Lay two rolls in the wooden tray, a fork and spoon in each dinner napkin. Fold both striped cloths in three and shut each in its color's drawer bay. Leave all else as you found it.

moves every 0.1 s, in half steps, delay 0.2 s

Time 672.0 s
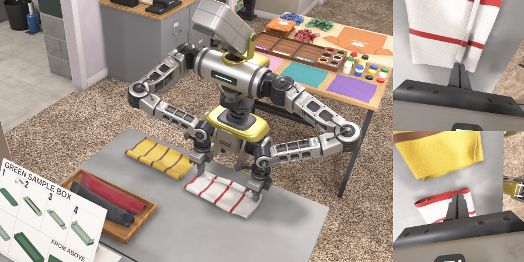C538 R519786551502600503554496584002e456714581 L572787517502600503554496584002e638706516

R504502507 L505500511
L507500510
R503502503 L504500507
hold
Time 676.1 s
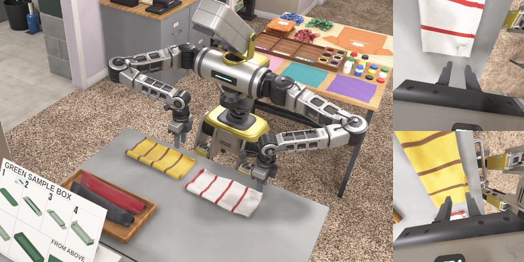C538 R497769574500600500555500584033e433701606 L575770517506599509554489584030e643702519

hold
hold
B497500500
B490500498
B479500496
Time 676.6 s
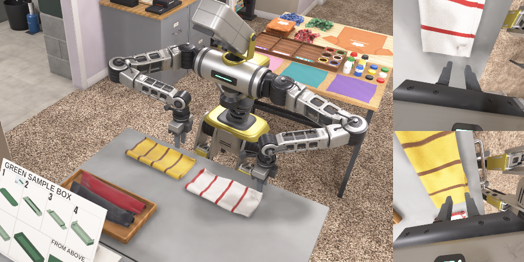C538 R497769574500600501555500584030e434701606 L575770517506599509554489584030e643702520

B468500494
B458500493
B450501491
B443501490
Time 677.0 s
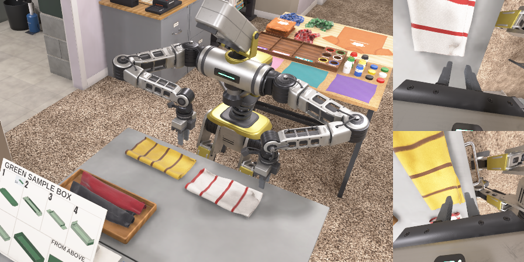C538 R503769584500600501556499583030e441701619 L580770525506599509555489583030e649702529

B438500489
B436500489
B435501489
B436501489
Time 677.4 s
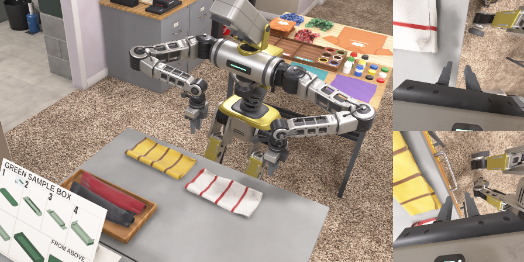C538 R517769606500600501558500581030e457701644 L593770546506599509557489581030e662702547

B439501489
B445501490
B452500491
B459500493
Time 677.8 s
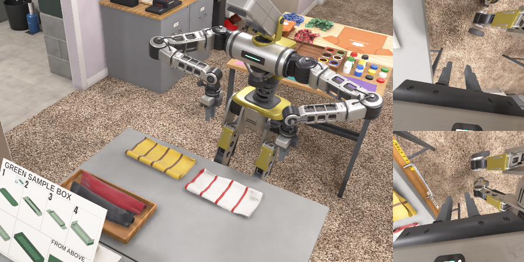C538 R533769630500600501561500579030e474701669 L607770567506599508560490579030e676702565

B468500495
B479500496
B491500498
hold
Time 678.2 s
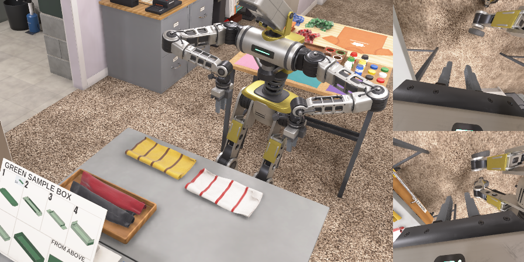C538 R544769644500600500563500578030e484701682 L616770579506599508562490578030e683702575

hold
hold
hold
hold
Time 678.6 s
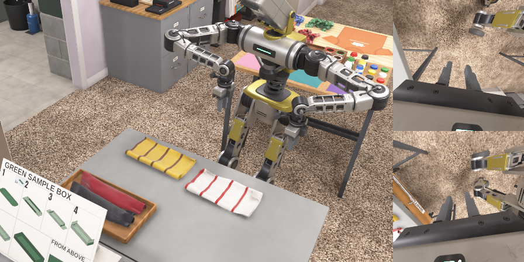C538 R544769645500600501563500578030e484701682 L616770580507599508562489578030e683702575

hold
R486502488496498502500
R470506477493496505500
R454512465488496508500
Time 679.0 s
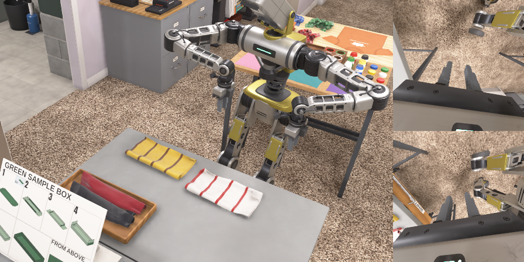C538 R543769644499600499562501578030e484701683 L616770580506599508562489578030e683702575

R443518453484494510500
R438522449484494510500
R440526450484494510500
R441528449485494511500
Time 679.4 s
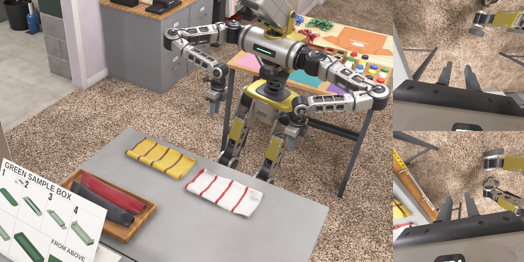C538 R531773634493599489559513580030e482702687 L616770580506599508562489578030e683702575

R444532449485492511500e500510503
R447534449485492511500e501510498
R449534448485494511500e502512494
R452538448487494509500
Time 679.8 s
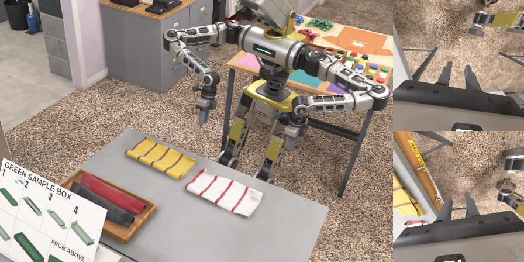C538 R519780623486596478553526581030e482705688 L616770580507599508562489578030e683702575

R452542448488494508500
R455548451488496508500
R461552453489496509500
R470544461492496506500
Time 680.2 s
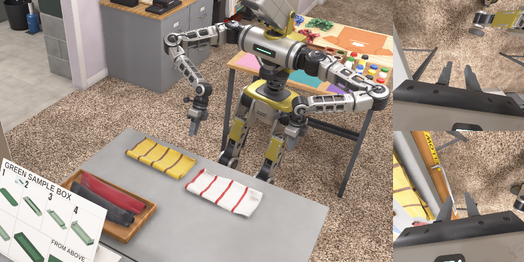C538 R508789612481593468547537580030e484710686 L616770580507599508562489578030e683702575

R481530473495496503500
R491516487
R498504496499500502500
hold
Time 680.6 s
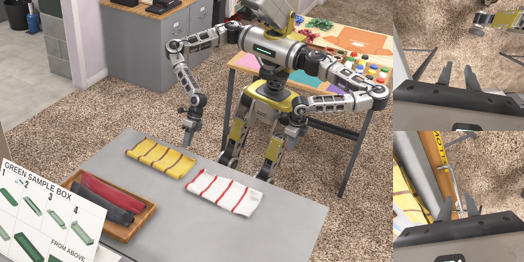C538 R503796606479591464544542580030e486714683 L616770580507599508562489578030e683702575

hold
R498508499
R497514495
R495520490
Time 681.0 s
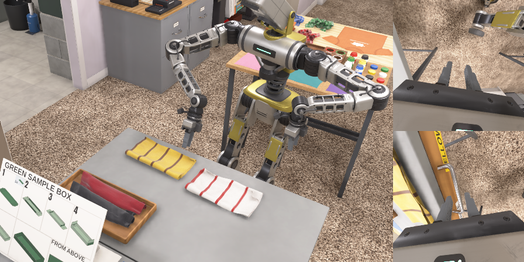C538 R503797605478591464544542579030e486715682 L616770580506599508562489578030e683702575

R494526489
R492528488
R492528488500500500496
R492528488
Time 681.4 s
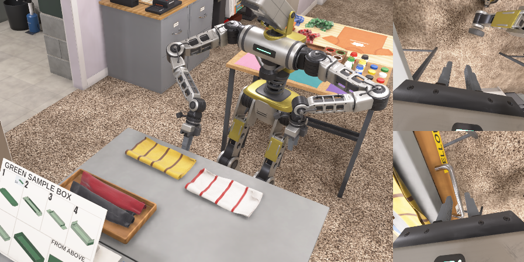C538 R502802603478591464544542579030e487718680 L616770580507599508562489578030e683702575

R494528489500500500494
R497522492
R497514495500500500496
R497508497
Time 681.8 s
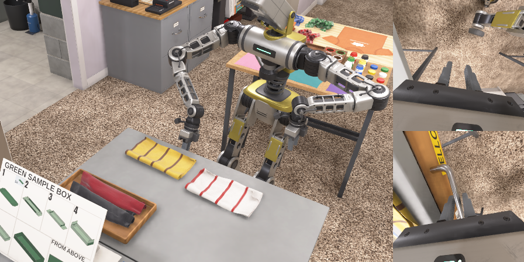C538 R500808601478591464544542579020e490721678 L616770580507599508562489578030e683702575

R497506497
hold
hold
hold
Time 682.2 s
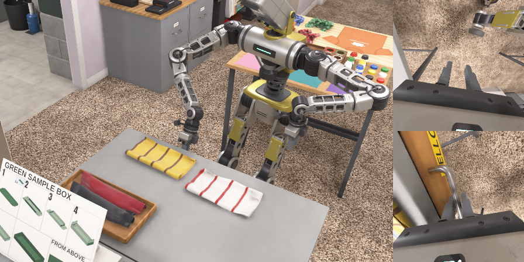C538 R500810600478591464544542579016e490722677 L616770580507599508562489578030e683702575

R500498503
R503498508
R505500510
R506502511
R508502512501500498500e497494503
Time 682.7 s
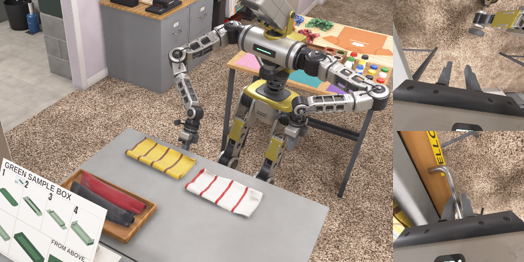C538 R500809601478591464544542579016e490722678 L616770580507599508562489578030e683702575

R509502513
R508502512
R509502513501500498500
R508502515
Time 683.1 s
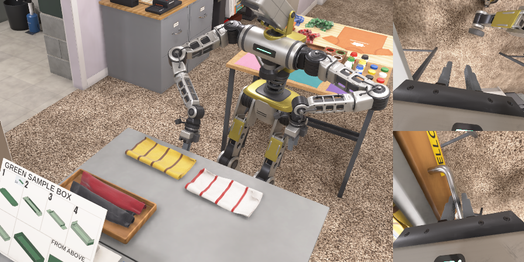C538 R502809603478591464544542579016e489721679 L616770580507599508562489578030e683702575

R508502512503500500500
R508502512503500500500
R508502512503500497500
R508502512
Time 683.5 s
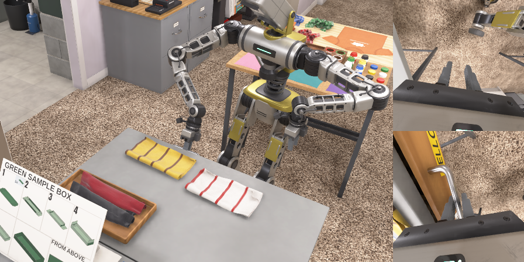C538 R503809606479591466544541580016e489721680 L616770580507599508562489578030e683702575

R506502511501500498500
R508502512503500500500
R508502512
R508502512501500498500
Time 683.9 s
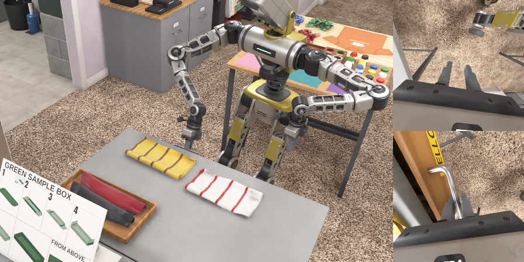C538 R504809608480592467544539581016e488721681 L616770580507599508562489578030e683702575

R508502512503500497500
R508502512
R508502512504500498500
R508502512
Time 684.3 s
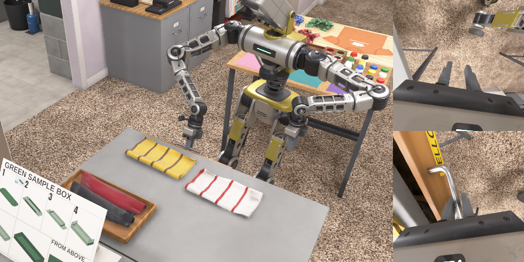C538 R506809610481593468545538581016e488721682 L616770580507599508562489578030e683702575

R508502512
R508502512503500497500
R506502511
R505502507
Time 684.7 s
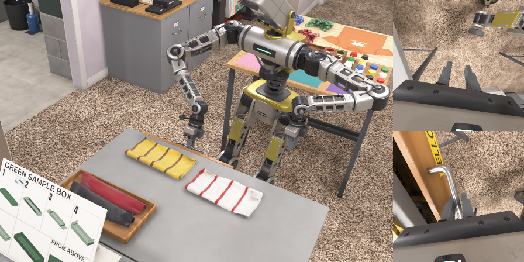C538 R507809613482594470545535582016e487720683 L616770580507599508562489578030e683702575

hold
hold
hold
R502502504501500498500
R506502508
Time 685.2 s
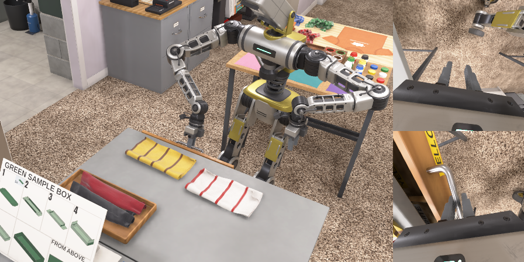C538 R507809613482594470545535582016e487720684 L616770580507599508562489578030e683702575

R508502512504500498500
R508502512
R508502512
R508502512501500498500
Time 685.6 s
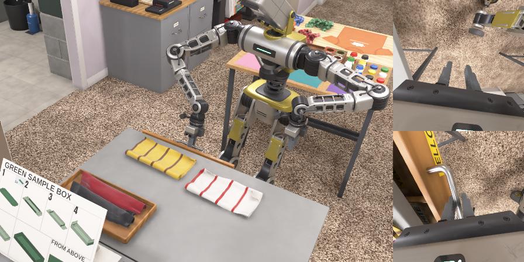C538 R508809615483594472545533583016e487720684 L616770580507599508562489578030e683702575

R508502512503500497500
R506502511
R506502511503500500500
R507502514504500498500
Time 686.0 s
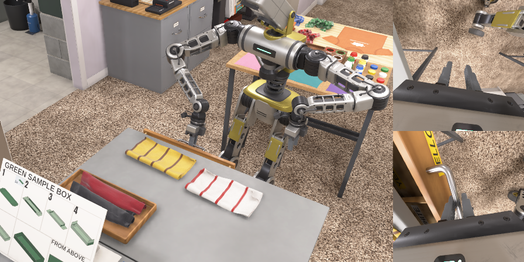C538 R510809617484595473546531583016e486720685 L616770580507599508562489578030e683702575

R508502512
R506502511
R506502511501502498500
R505502512504500498500
